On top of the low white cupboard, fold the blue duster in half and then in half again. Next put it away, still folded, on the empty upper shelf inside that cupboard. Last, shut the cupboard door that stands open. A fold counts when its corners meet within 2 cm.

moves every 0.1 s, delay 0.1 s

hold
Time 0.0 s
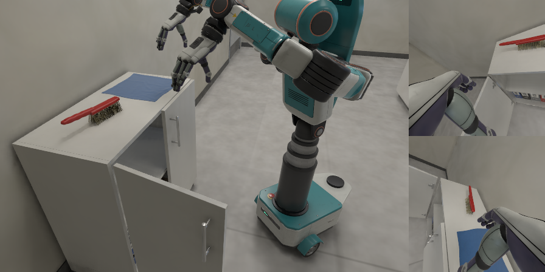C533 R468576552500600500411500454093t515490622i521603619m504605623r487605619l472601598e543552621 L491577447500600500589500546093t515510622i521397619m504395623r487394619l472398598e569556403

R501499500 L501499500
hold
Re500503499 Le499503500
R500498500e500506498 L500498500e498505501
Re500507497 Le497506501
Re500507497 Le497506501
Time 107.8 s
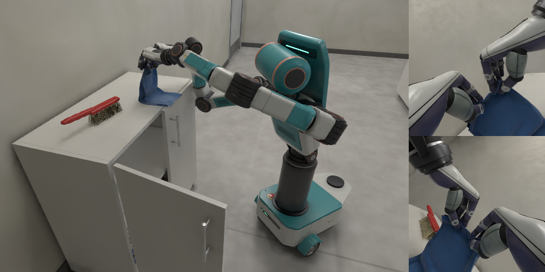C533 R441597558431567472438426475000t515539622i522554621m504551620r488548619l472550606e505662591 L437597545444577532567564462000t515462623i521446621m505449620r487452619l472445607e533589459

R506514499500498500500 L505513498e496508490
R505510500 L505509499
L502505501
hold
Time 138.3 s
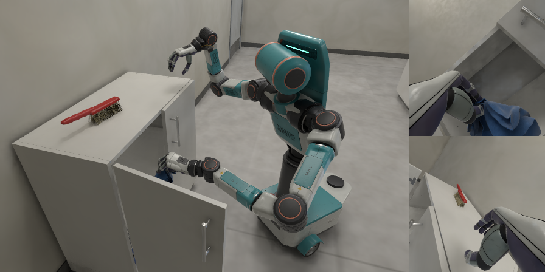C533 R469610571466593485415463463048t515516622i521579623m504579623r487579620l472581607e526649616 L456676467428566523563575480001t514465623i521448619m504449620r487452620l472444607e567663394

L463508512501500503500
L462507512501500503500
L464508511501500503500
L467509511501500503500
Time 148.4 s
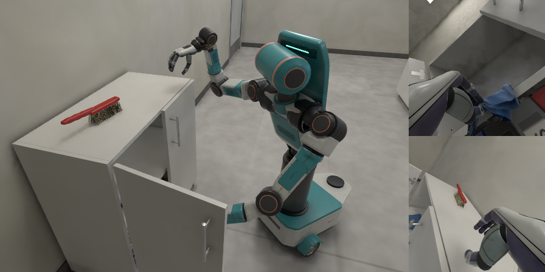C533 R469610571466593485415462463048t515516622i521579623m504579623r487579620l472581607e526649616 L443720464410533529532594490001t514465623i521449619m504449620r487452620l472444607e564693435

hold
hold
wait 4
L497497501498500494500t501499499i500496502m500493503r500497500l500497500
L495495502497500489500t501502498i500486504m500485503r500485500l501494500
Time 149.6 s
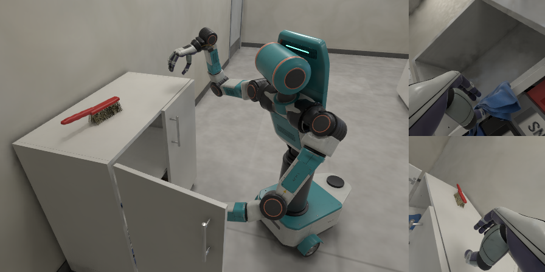C533 R469610571466593485415463463048t515516622i521579623m504579623r487579620l472581607e526649616 L441719465420553526551585484028t515472622i521429624m504430623r487435620l472433608e566693430

L496495502496500487500t500511500i500491499m500491499r500490500l500488499
L496495503496500487500t500511500i500490500m500490500r500487500l500490498
L496497503495500486500t500511500i500490500m500489500r500487500l501491498
L495497502495500486500t500510500i500493500m500491500r500488500l500492498
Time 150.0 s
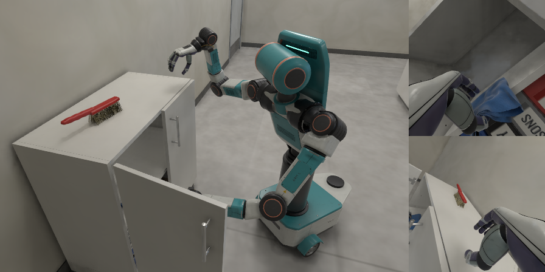C533 R469610571466593485415462463048t515516622i521579623m504579623r487579620l472581607e526649616 L439718466432570522567571479052t515486622i521418623m504418623r487420620l472418606e565690426

L495497503496500487500i500495500l500493498
L495498503496500487500i500497500
L495499503496500487500
L495499503496500487500
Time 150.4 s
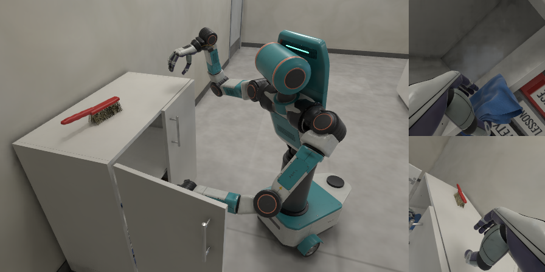C533 R469610571466593485415462463048t515516622i521579623m504579623r487579620l472581607e526649616 L438718467448584517580554475067t515494622i521411623m504411623r487411620l472410604e558684424

L495499503496501487500
L495499503496500487500
L496499502497500490500
L497499503498500494500
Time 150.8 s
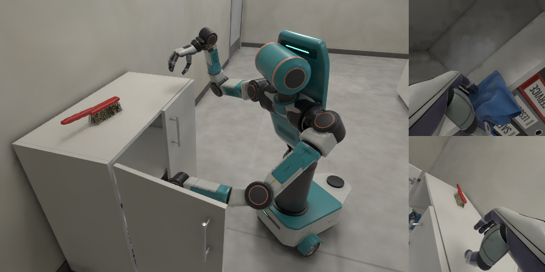C533 R469610571466593485415462463048t515516622i521579623m504579623r487579620l472581607e526649616 L436719468466593511589536472068t515494622i521411623m504411623r487411620l472410604e550676425

L497501502498500496500
L497504503499500496500
L498506502
L500508502
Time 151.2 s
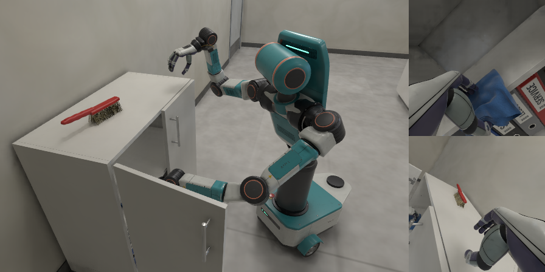C533 R469610571466593485415463463048t515516622i521579623m504579623r487579620l472581607e526649616 L435720469472596509591530471068t515494622i521411623m504411623r487411620l472410604e546672427

L501508502
L501506501
L501504500
L501501500
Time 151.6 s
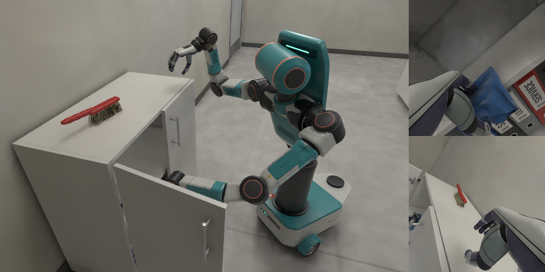C533 R469610571466593485415463463048t515516622i521579623m504579623r487579620l472581607e526649616 L435724470472595510591530471068t515494622i521411623m504411623r487411620l472410604e546673429

hold
hold
hold
hold
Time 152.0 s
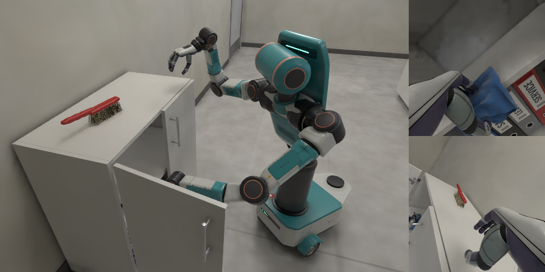C533 R469610571466593485415463463048t515516622i521579623m504579623r487579620l472581607e526649616 L435724470472595510591530471068t515494622i521411623m504411623r487411620l472410604e546674429

L501501499t500501501i500499500m500499501r500499500l500499500
L503502499t500505500i500495499m500494500r500495500l500496498
L503502499t500508500i500491498m500490500r500492500l500494497
L503502499t500510500i500488497m500486500l500492496
L501501500t500511500i500489497m500484499r500491500l499493496
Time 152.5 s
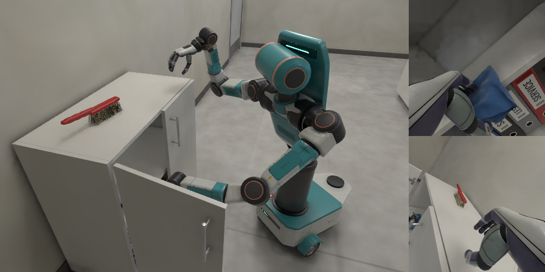C533 R469610571466593485415462463048t515516622i521579623m504579623r487579620l472581607e526649616 L436724469472595509591530471078t515498622i521406622m504405623r487406620l472406602e547674428

L498501501t500508500i500494498m500487499r500491500l499495497
L494500503m500492499
L491499504499500499500m500502500l501500500
L489499504499500498500i500501500m500506501l501501501
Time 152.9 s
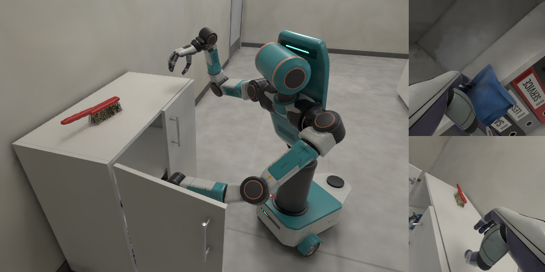C533 R469610571466593485415463463048t515516622i521579623m504579623r487579620l472581607e526649616 L435725470472595510591530471093t515509622i521396619m504389622r487395620l471399598e546674430

L487499504e483482512
L486500504500500499500m500503500l500499499e482479513
L486500504499500499500m500503500e483481518
L487500505499500498500e485484522
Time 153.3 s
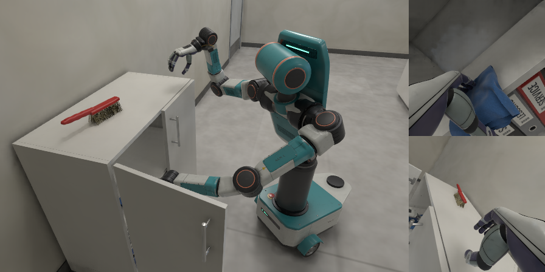C533 R469610571466593485415462463048t515516622i521579623m504579623r487579620l472581607e526649616 L430725471474596509592528471093t515510622i521397619m504394623r487394620l472400599e540667435

L490499503m500502501e488487522
L493500502500500498500e492490517
L496499501e494493512
L498500501499500499500
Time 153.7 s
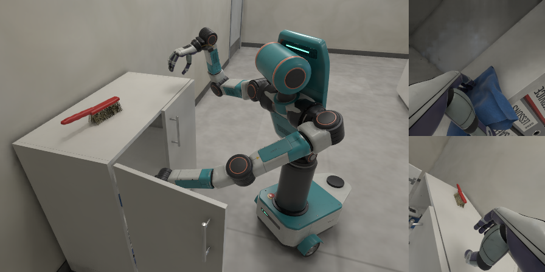C533 R469610571466593485415462463048t515516622i521579623m504579623r487579620l472581607e526649616 L425725473476597508592526471093t515510622i521397619m504395623r487394620l472398598e534661444

hold
L501501500
hold
L501500500
L502494500500500500500
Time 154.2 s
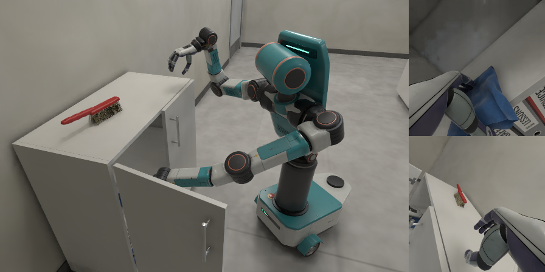C533 R469610571466593485415462463048t515516622i521579623m504579623r487579620l472581607e526649616 L424724473476597508592525470093t515510622i521397619m504395623r487394620l472398598e534660445

L504488500501500501500
L511485500
L519486500m500499500
L524491499
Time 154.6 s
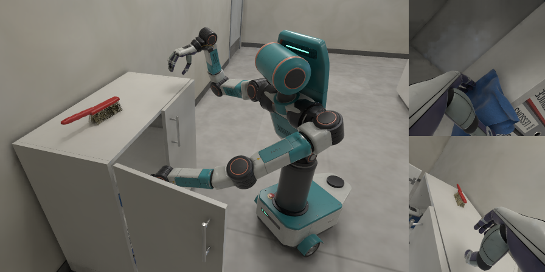C533 R469610571466593484415463463048t515516622i521579623m504579623r487579620l472581607e526649616 L427721473475597508592526471093t515510622i521397619m504396623r487394620l472398598e536660437

L526498499
L520503499
L512504499
L506502500
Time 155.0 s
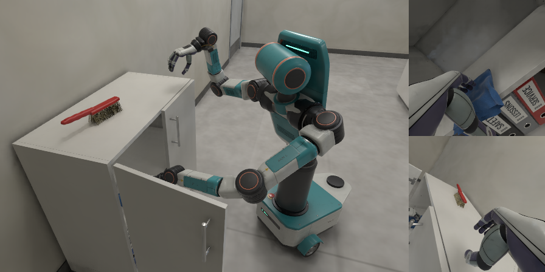C533 R469610571466593484415463463048t515516622i521579623m504579623r487579620l472581607e526649616 L437719473475596508592526471093t515510622i521397619m504395623r487394620l472398598e542664424

hold
hold
hold
L504504494e502498494
L508508489499500499500
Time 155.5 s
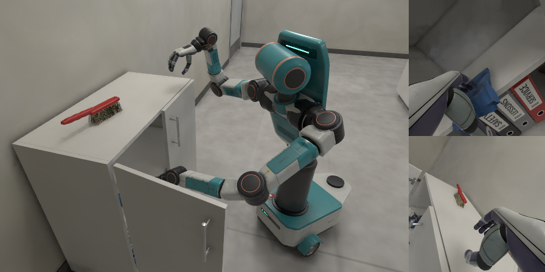C533 R469610571466593485415463463048t515516622i521579623m504579623r487579620l472581607e526649616 L438720473475597508592526471093t515510622i521397619m504395623r487394620l472398598e543665423

L507509489
L505509495
L503507497
L500504499
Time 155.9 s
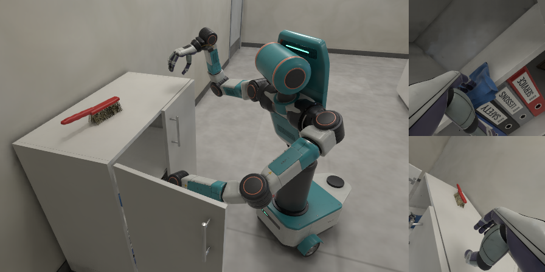C533 R469610571466593485415463463048t515516622i521579623m504579623r487579620l472581607e526649616 L441724469476597508592525470093t515510622i521397619m504395623r487394620l472398598e545666420

L497502501500500499500
L495501502
L491501503
L487501505
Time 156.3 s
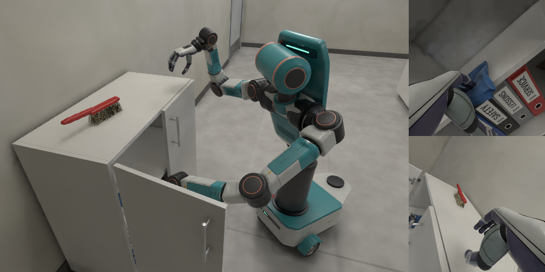C533 R469610571466593485415462463048t515516622i521579623m504579623r487579620l472581607e526649616 L440725469476597508592525470093t515510622i521397619m504394623r487394620l472398598e544666421

L484501505m500502500
L483501505
L484501505
L487501505
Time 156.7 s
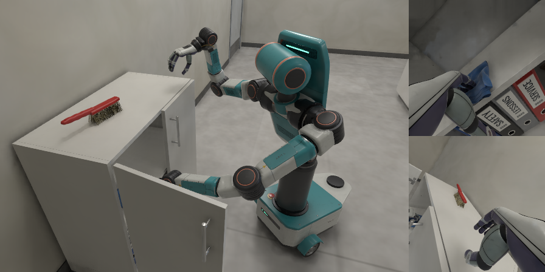C533 R469610571466593485415462463048t515516622i521579623m504579623r487579620l472581607e526649616 L433725471476597508592525470093t515510622i521397619m504395623r487394620l472398598e539663429

L491501504
L494501502
L497500501
L500498501
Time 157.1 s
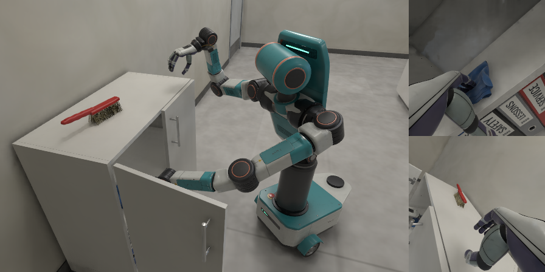C533 R469610571466593485415462463048t515516622i521579623m504579623r487579620l472581607e526649616 L428725472476597508592525470093t515510622i521397619m504395622r487394620l472398598e536661436

L501491500
L500485500
L500487500
Lm500499500
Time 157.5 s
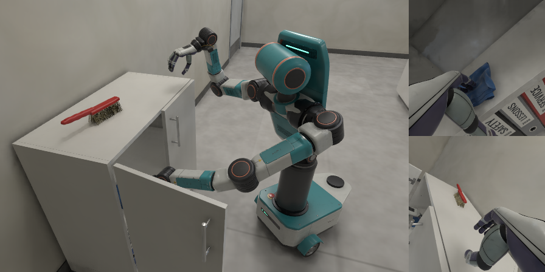C533 R469610571466593485415463463048t515516622i521579623m504579623r487579620l472581607e526649616 L428721472477597508592525470093t515510622i521397619m504396623r487394620l472398598e536660435

hold
hold
L505491497501500503500t500499500i500501501m500502500r500502500l500501501
L511481492502500506500t500495500i500504502m500506500r500505500l500503502
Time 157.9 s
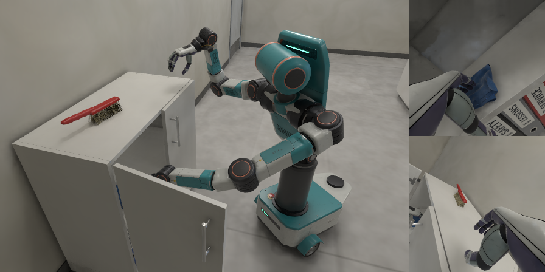C533 R469610571466593485415462463048t515516622i521579623m504579623r487579620l472581607e526649616 L428720472477597508592524470093t515510622i521397619m504395623r487394620l472398598e536660434

L515476487502500508500t500492500i500507502m500509500r500508500l500506503
L517475485503500510500t500490500i500509503m500510500r500510499l500507504
L519475480504500512500t500489500i500509502m500511500r500510499l500508504
L521476475505501514500t500489500i500507502m500511500r500510500l500507503
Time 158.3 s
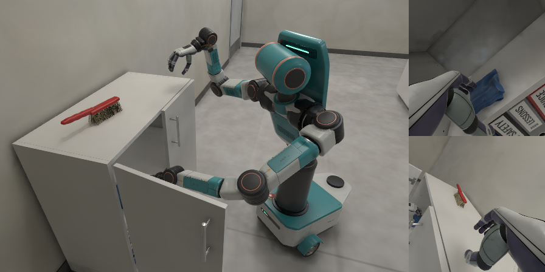C533 R469610572466593484415463463048t515516622i521579623m504579623r487579620l472581607e526649616 L434710467465593511589536472083t515502622i521404621m504404623r487403620l472404601e544663419

L521477474506501515500t500493500i500508501m500505500r500504500l500503501
L520479474505500515500t500498500m500504500r500505500l500503501
L516483478504500513500l500503501
L512488484503500510500t500499500
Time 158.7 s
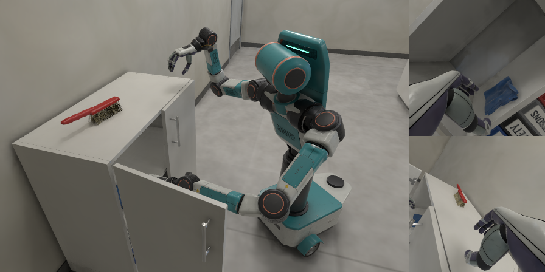C533 R469610571466593484415463463048t515516622i521579623m504579623r487579620l472581607e526649616 L442700456446582517578557475063t515492622i521414623m504413623r487412619l472410604e560671405

L506494491502500505500t500498500
L502498497t500496500i500503500m500502500
Lt500500499i500501500m500501500l500499500
Lt500500499m500499500l500501500
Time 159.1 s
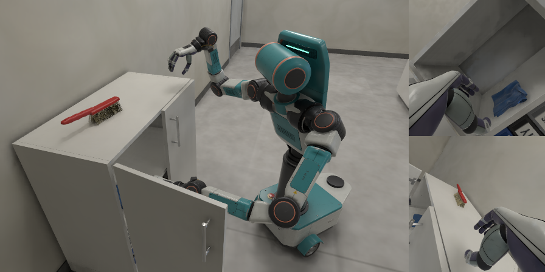C533 R469610571466593485415463463048t515516622i521579623m504579623r487579620l472581607e526649616 L445696452439577520573564477060t515490622i521415623m504415623r487414619l472413605e566674403

Li500499500m500499500l500501500
Li500499500
Lt500500501l501501500
L500500501l501502501
hold
Ll500501500
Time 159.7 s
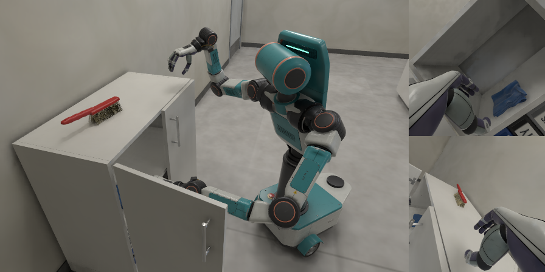C533 R469610571466593485415463463048t515516622i521579623m504579623r487579620l472581607e526649616 L445697452439577520573564477060t515491622i521415623m504415623r487414619l473415605e566674403

Ll499498500
hold
L498502503500498498500t500503500i500497500m500497500r500497500l500495499
L492507509499495495500t500506500i500493500m500493500r500493500l500494498e490504512
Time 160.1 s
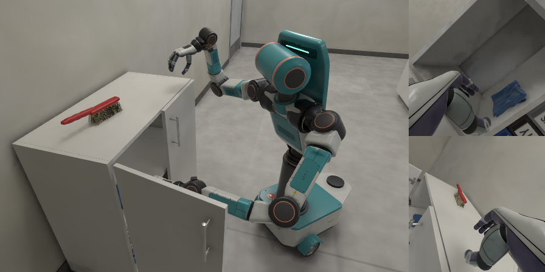C533 R469610571466593485415463463048t515516622i521579623m504579623r487579620l472581607e526649616 L445697452439577520573564477060t515491622i521415623m504415623r487414619l472414605e566674403

L487512515499492491500t500509500i500491499m500490500r500491500l500492497
L483515519499490488500t500511500i500490498m500489500r500490500l500492497
L481517521498489487500t500511500i500490498m500489500r500492500l500492496
L480518521498488487500t500511499i500491497m500490500r500492501l500493496
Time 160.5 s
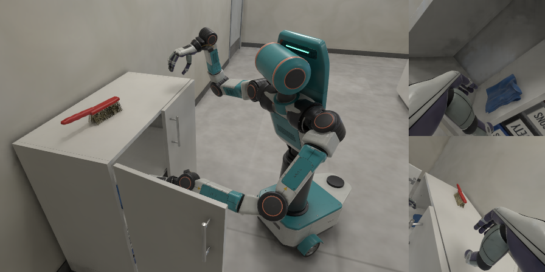C533 R469610571466593485415462463048t515516622i521579623m504579623r487579620l472581607e526649616 L439703459450586512584552486083t515501623i521404621m504403623r487404619l472404602e559676412

L480518521498488486500
L480519521498488486500e469488542
L483520519498490489500t500501500r500497499e472482536
L488522513498493493500e478481526
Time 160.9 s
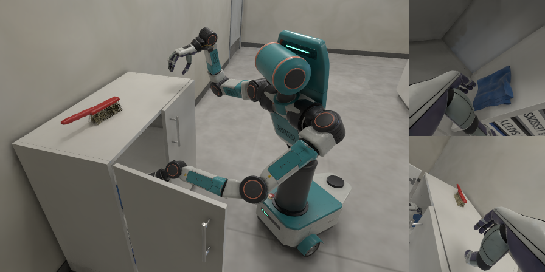C533 R469610571466593485415463463048t515516622i521579623m504579623r487579620l472581607e526649616 L431712468467594502595533501093t515510622i521397619m504395623r487397620l472399599e546674430

L492522506499496496500e485485517
L495520503e491491511
L498516501e496496506
L501513500e498499504
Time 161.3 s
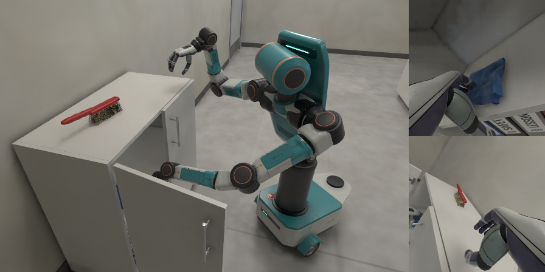C533 R469610571466593485415463463048t515516622i521579623m504579623r487579620l472581607e526649616 L428722470473596499596527505093t515510622i521397619m504395623r487395619l472399598e539667439

L500510497e498497502
R500499499 L496504492e496492500
R499500499 L494502486e494490498
L495501485m500502500e495491498
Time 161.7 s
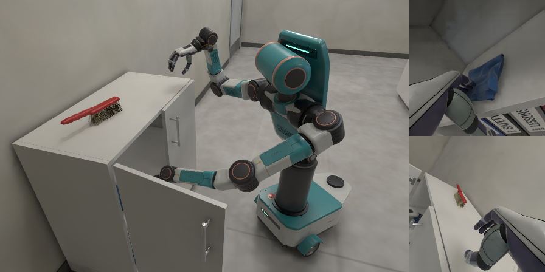C533 R469610571466593485415462463048t515516622i521579623m504579623r487579620l472581607e526649616 L426725468472596499596528505093t515510622i521397619m504393623r487395619l472399598e538665440

L495501485e497493500
R501499500 L495501485m499503501
L495501485m499503501
L495501485m499504501
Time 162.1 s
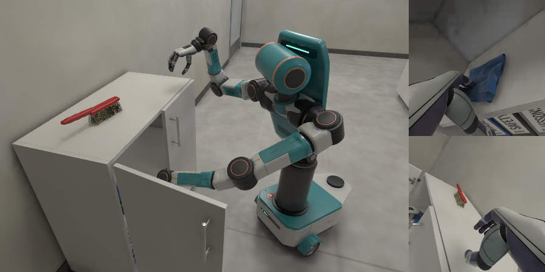C533 R469610571466593485415463463048t515516622i521579623m504579623r487579620l472581607e526649616 L424725462472596499596528505093t515510622i521397619m505393622r487395619l472399598e536662440

L495501485
L495501485m499504501
L495501486m499504501
L495501487
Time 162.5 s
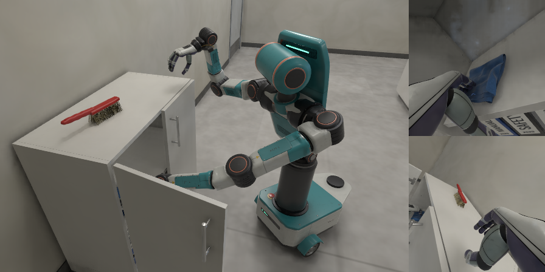C533 R469610571466593485415462463048t515516622i521579623m504579623r487579620l472581607e526649616 L421725456472596499596528505093t515510622i521397619m504394622r487395619l472399598e535661441

L497501489m499504501
hold
hold
hold
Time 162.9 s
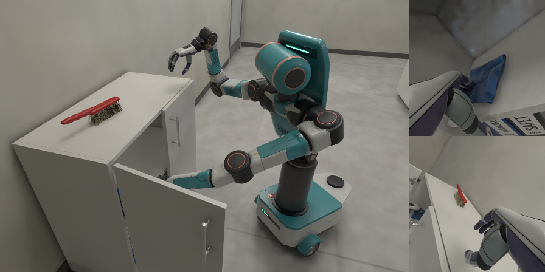C533 R469610571466593485415462463048t515516622i521579623m504579623r487579620l472581607e526649616 L420725453471596499596529505093t515510622i521397619m504395623r487395619l472399598e533659445

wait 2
Le502505502
hold
Lm499503501e502506504
hold
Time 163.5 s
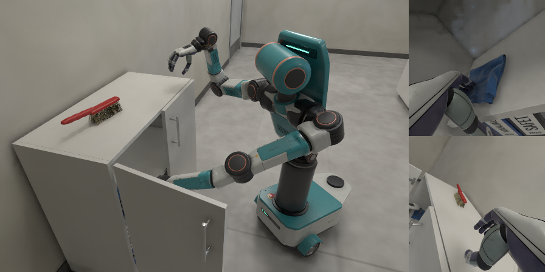C533 R469610571466593485415462463048t515516622i521579623m504579623r487579620l472581607e526649616 L420725452471596499596529505093t515510622i521397619m504395623r487395619l472399598e534660445

Le502506504
Lm500503501
L501502498
L500502495
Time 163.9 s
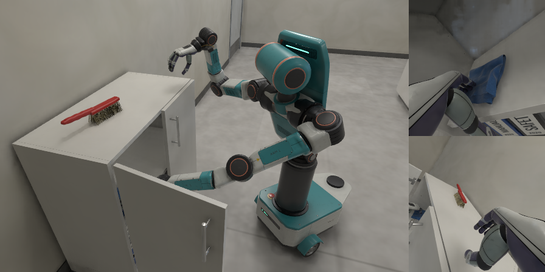C533 R469610571466593485415463463048t515516622i521579623m504579623r487579620l472581607e526649616 L420725453471596499596529505093t515510622i521397619m503395623r487395619l472399598e535662447

L499502492
L500502491m500503501
L501502491
hold
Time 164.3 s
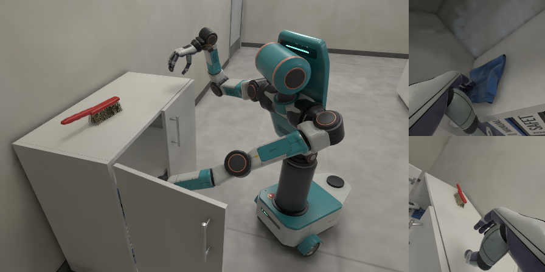C533 R469610571466593485415462463048t515516622i521579623m504579623r487579620l472581607e526649616 L419725450471596499596529505093t515510622i521397619m504395623r487395619l472399598e533659449

hold
L502502499
hold
hold
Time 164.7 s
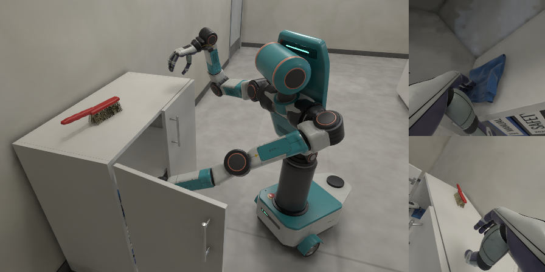C533 R469610571466593485415462463048t515516622i521579623m504579623r487579620l472581607e526649616 L419725449471596499596529505093t515510622i521397619m504394623r487395619l472399598e532658450

L501501499
L499495499m499504500
L499487500
L503479501e512513461
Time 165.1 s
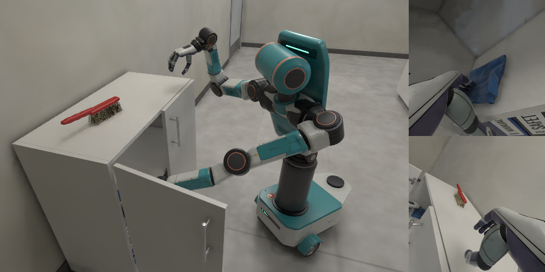C533 R469610571466593485415463463048t515516622i521579623m504579623r487579620l472581607e526649616 L418724448472596499596528505093t515510622i521397619m504397623r487395619l472399598e532658450

L508476501m500498500e513508456
L514475503500500502500m500497500e517508456
L519473501500499506500e522513457
L524474498499498510500
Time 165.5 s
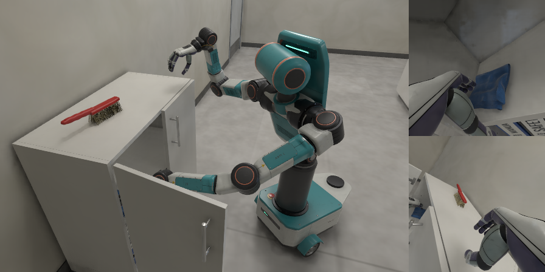C533 R469610571466593484415463463048t515516622i521579623m504579623r487579620l472581607e526649616 L423713449469595498595531506093t515510622i521397619m504396623r487395619l472399598e538662432

L527476497499498514500
L529479495499498517500
L529480494499497518500
L526481495499497516500
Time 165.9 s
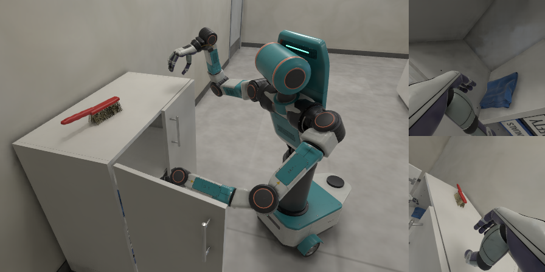C533 R469610571466593484415463463048t515516622i521579623m504579623r487579620l472581607e526649616 L434703447449586495586551508093t515510622i521397619m504395623r487395619l472399598e552673417

L521484495498498513500
L513490496499499508500
L505496498
L501499499499500501500
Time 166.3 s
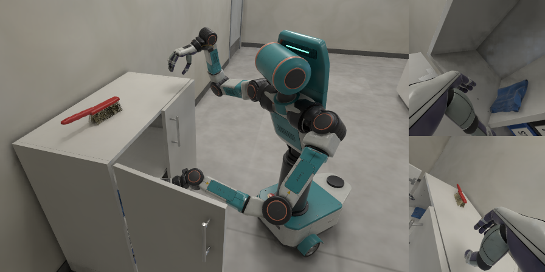C533 R469610571466593485415463463048t515516622i521579623m504579623r487579620l472581607e526649616 L442697446436577493576564510093t515510622i521397619m504395623r487395619l472399598e564682414

hold
hold
L505491502500504498500t500496500i500503501m500503500r500504500l500502501
L512483503500509496500t500494500i500504501m500504499r500505500l500503502
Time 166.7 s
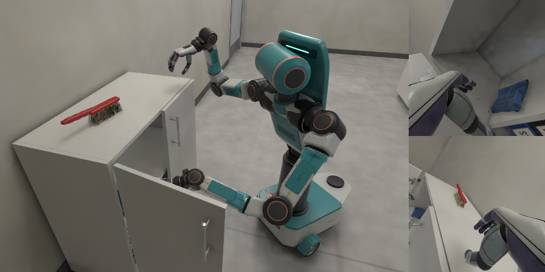C533 R469610571466593485415463463048t515516622i521579623m504579623r487579620l472581607e526649616 L442696446436577493576564509093t515510622i521397619m504396623r487395619l472399599e564682414

L517476504499513495500i500504501r500505500e504470465
L520473506499516494500t500495500m500504500r500505500
L522470506499517493500t500495500m500506500r500505500l500503501
L522470506499517493500t500495500m500506500r500505500l500503502
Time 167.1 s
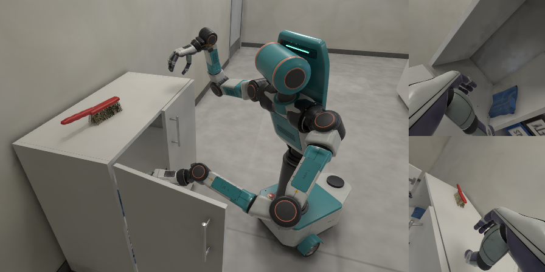C533 R469610571466593485415462463048t515516622i521579623m504579623r487579620l472581607e526649616 L450686448442581504581558491087t515503622i521401620m504401623r487402620l472402600e566671400

L521470505499517493500t500495500i500501500m500505500r500505500l500502501
L522470504499516492500t500495500i500504501m500506500r500505500l500499500
L522468502498516492500t500496500i500507502m500506500r500505500l500502501
L522466499497517492500t500496500i500509502m500505500r500505500l500503502
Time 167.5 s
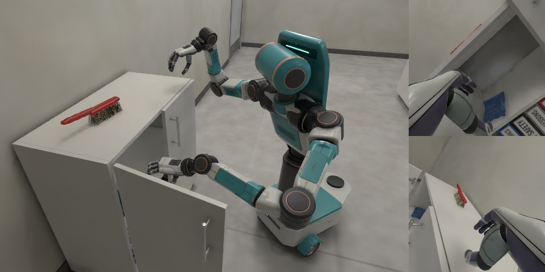C533 R469610571466593485415463463048t515516622i521579623m504579623r487579620l472581607e526649616 L460673450453587515582549470076t515497622i521404621m504408623r487408620l472404601e567651388

L523464492497515491500t500497500i500510502m500505500r500505500l500504502
L524461486496513490500i500510501m500505500r500505500l500504502
L524461479495512490500t500498500i500507500m500505500r500505500l500504502
L523462474494510490500t500497500m500505500r500505500l500504501
